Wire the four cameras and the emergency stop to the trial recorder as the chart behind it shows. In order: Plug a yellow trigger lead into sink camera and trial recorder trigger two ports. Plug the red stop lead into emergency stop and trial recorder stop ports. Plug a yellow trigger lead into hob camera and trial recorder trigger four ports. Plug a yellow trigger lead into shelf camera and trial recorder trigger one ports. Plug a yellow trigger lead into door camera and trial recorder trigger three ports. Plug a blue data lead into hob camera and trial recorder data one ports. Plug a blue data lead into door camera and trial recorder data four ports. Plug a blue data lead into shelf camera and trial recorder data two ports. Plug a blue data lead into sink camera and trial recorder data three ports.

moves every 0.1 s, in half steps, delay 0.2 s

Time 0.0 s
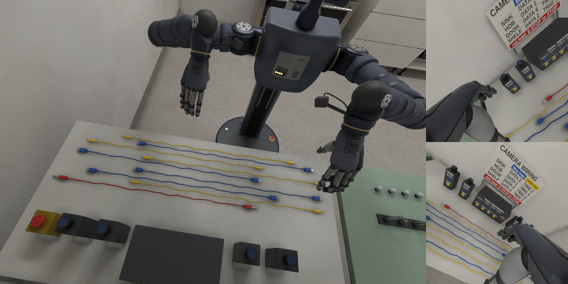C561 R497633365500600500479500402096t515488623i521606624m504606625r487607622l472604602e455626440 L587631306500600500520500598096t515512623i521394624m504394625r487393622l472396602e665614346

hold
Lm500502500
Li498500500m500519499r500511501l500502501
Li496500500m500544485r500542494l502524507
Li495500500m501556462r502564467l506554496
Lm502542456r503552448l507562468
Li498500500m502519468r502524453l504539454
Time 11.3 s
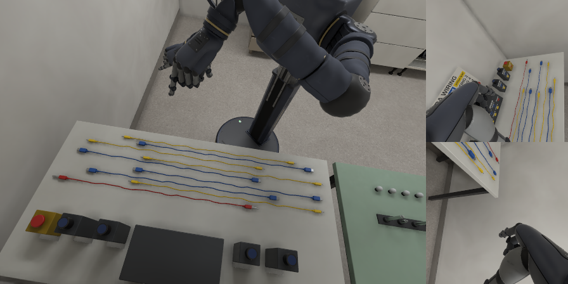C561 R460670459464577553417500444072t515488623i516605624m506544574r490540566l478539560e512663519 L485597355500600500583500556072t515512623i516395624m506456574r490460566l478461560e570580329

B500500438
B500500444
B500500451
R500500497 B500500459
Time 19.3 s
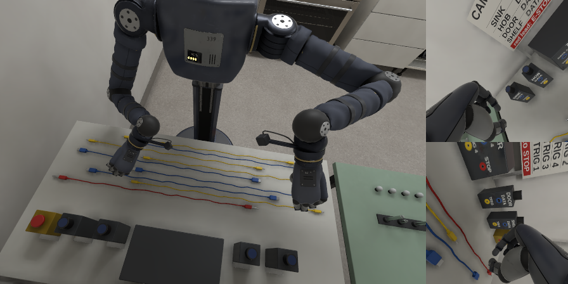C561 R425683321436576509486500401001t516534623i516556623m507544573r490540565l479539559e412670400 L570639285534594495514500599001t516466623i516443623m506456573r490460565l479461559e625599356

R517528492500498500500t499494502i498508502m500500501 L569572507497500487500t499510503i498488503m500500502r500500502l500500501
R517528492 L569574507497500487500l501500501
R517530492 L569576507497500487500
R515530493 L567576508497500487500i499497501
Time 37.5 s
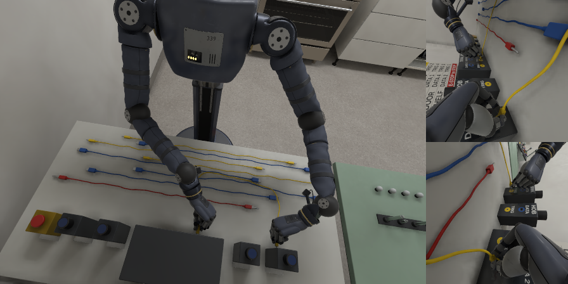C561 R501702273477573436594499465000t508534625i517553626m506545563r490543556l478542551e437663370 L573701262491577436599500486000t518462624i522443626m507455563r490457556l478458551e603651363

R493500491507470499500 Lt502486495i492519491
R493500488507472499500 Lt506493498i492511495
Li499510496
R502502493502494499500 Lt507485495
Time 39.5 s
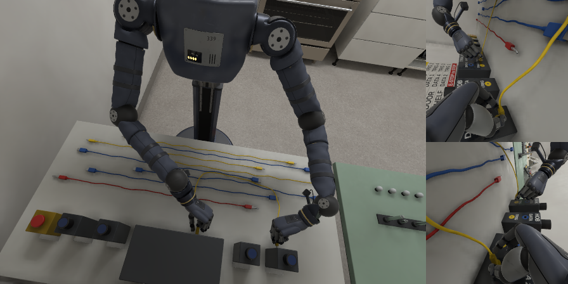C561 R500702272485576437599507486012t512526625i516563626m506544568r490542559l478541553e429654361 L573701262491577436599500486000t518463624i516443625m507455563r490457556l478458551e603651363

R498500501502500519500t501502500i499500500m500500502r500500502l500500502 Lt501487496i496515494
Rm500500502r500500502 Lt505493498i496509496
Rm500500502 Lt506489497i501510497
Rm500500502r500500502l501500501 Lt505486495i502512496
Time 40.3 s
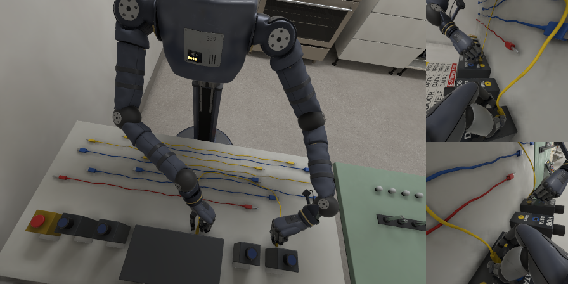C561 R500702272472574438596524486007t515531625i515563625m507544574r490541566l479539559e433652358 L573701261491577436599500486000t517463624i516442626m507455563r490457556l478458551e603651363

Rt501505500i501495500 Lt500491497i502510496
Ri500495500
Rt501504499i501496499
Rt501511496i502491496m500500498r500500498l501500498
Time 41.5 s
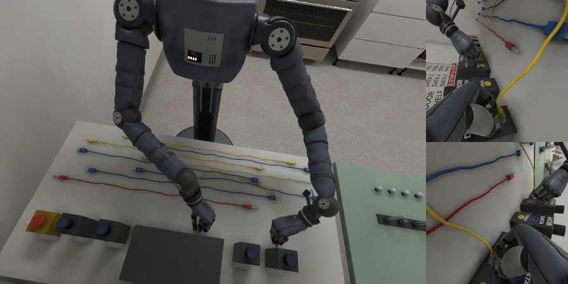C561 R500702272472574438596524486000t515537624i516558625m507544568r490540560l479540554e433652357 L573701261491577436599500486000t517464624i516442625m507455563r490457556l478458551e603651363

R497498500498500484500
R497500500496500475500m500500497r500501498l500501498
R496500498496500472500
R496500498497500477500m500501497r499501498l500501498
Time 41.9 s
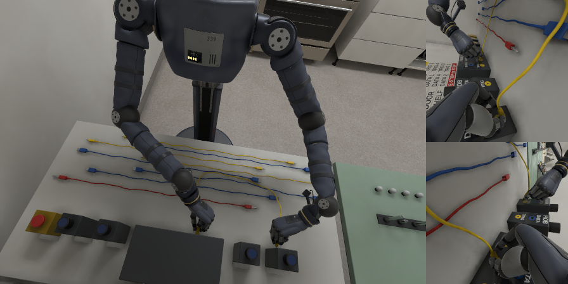C561 R500702272479575438598516486000t515537624i516558625m507544566r490541558l478541553e431653359 L573701261491577436599500486000t517464624i516442625m507455563r490457556l478458551e603651363

R498500497498500484500
R499500498498500491500
Rt501516494r500502500
hold
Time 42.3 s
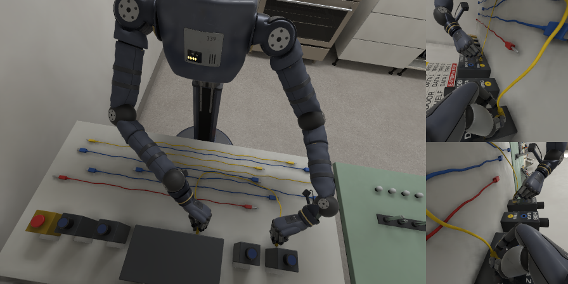C561 R500702272491577437599500486000t516537624i516558625m507545563r490542556l478542551e427655362 L572701262491577436599500486000t516464624i516442625m507455563r490457556l478458551e603651363

hold
R500500497t502520492i504480492l500499501 Lt499489496i501511496
Rt503531485i506469484m500500501r500499500 Lt500483494i502517494
Rt504536481i506465480
Ri503465479 L500500497i503518493
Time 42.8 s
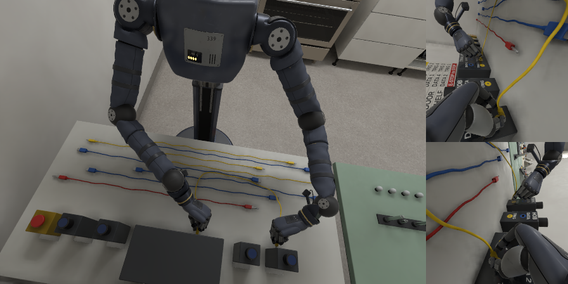C561 R500702272491577436599500486000t516537624i517558625m507545563r490543556l478542551e427655362 L572701262491577436599500486000t516464624i516443625m507455563r490457556l478458551e603651363

R499500496t505536480r500501499 Lt502483494
Rm500500499 L501502494
R497500490498496501500l501501500 L500502490500504500500
R496500485498492501500 L498502484500508500500t502481493i503519492
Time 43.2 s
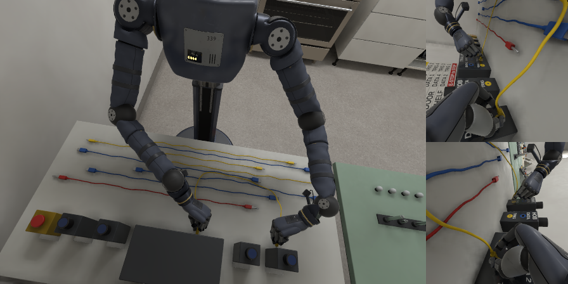C561 R499702272491577437599500486000t515538624i517557625m507545563r490543556l478541551e427655362 L573701261491577436599500486000t515463624i516443626m507455563r490457556l478458551e603651363

R495500481500490500500 L498502481500508500500t502477491i504523490
R493500478500490500500 L500504480500508500500t503474488i505526487
R490502475500492500500 L501504479500510500500t502477491i504523490
R490502470497494500500t501535481 L500504480500508500500t502479492
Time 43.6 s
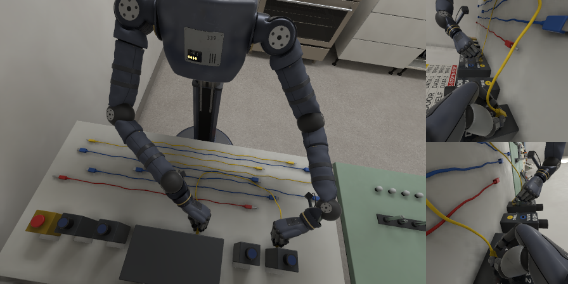C561 R500702271495577436600500492000t518538624i517557625m507545563r490544556l478542551e426652359 L573701259488577437598500481000t516463624i516443626m507455563r490457556l478458551e600650357

R488502469497496500500t501535480 L498504478500504500500t502478491i503524489
R488504469 L497504477500502500500t501474488i503528486
R491504469 L497504477t501471486i504532483
R491506472 Lt501469484i506533481
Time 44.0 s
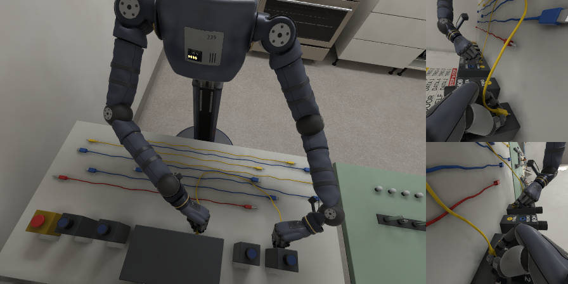C561 R499702270498577436600499497000t523540623i517557625m507545562r490544556l478542551e426650357 L573701257485577438597500476000t519462624i518443626m507455563r490457556l478458551e598648353

Lt501466481i507536478
hold
R494506479 L498504484
R495504484 L497504490
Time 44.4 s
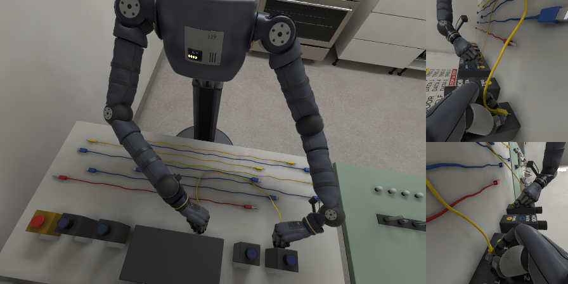C561 R499701270498577436600500497000t525540623i516557625m507545562r490544556l478542551e426650357 L573701257484576437597500476000t519461623i517444625m507455562r490457556l478458551e598648353

R495504484 L495504491
hold
R495504484
hold
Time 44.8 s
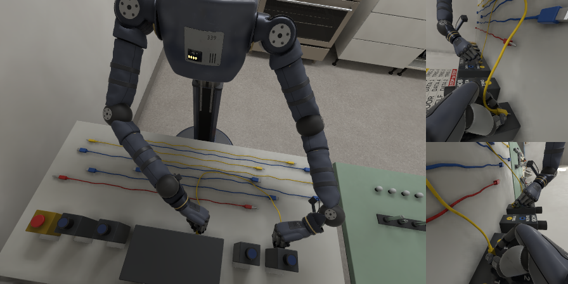C561 R499701270498577436600500497000t525540623i516557625m507545562r490544556l478542551e425650358 L573701257485576437597500476000t519461624i516444625m507455563r490457556l478458550e598648354

hold
hold
hold
hold
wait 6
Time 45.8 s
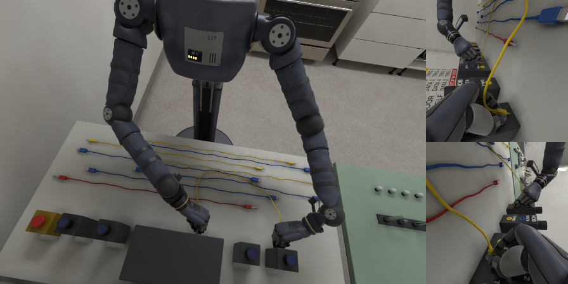C561 R499701270498577436600500497000t525540623i516557625m507545562r490544556l478542551e425650358 L573701257485576437597500476000t519462624i516443625m507455563r490457556l478458550e598648354

hold
hold
hold
hold
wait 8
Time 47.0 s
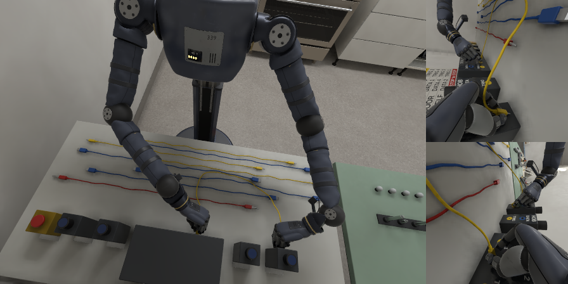C561 R499701270498577436600500497000t525540623i516557625m507545562r490544556l478542551e425650358 L573701257485576437597500476000t519462624i516443625m507455563r490457556l478458550e598648354

hold
hold
hold
hold
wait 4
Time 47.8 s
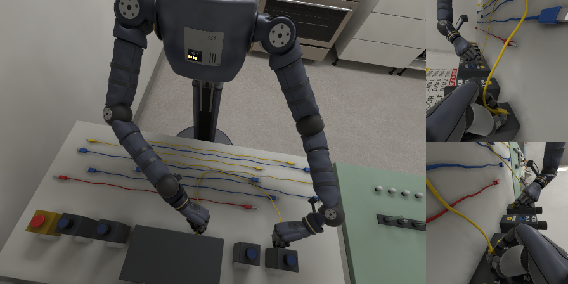C561 R499701270498577436600500497000t525540623i516557625m507545562r490544556l478542551e425650358 L573701257485576437597500476000t519462624i516444625m507455563r490457556l478458550e598648354

hold
hold
hold
hold
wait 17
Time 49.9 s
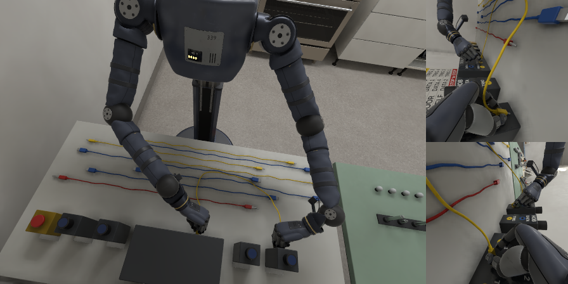C561 R499701270498577436600500497000t525540623i516557625m507545562r490544556l478542551e425650358 L573701257484576437597500476000t519462624i516443625m507455563r490457556l478458550e598648354

hold
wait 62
R495504486t498528486i505471485 L498504501502498499500
R496504488t498511496i502488496 L501506514502496499500t500469485i506532483
R495506491t500499500i500501500 L501508524500494500500t499475489i505527487
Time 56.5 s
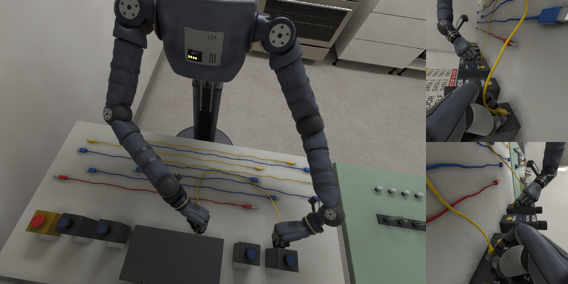C561 R499701270498577436600500497000t525540623i516557625m507545562r490544556l478542551e425650358 L573701258485576437597500476000t519462624i516443626m507455563r490457556l478458550e598648354

R496506495t499498500i499502500 L502510529500492500500t498482493i504520492m500500499r499499499l500499499
Rt499497500i499503500 L506512528500490500500t497491497i502512496r499499498
R500502497t499496500i499503500 L505514526500492500500r500500499
L504514528500494500500t501492498i494510496
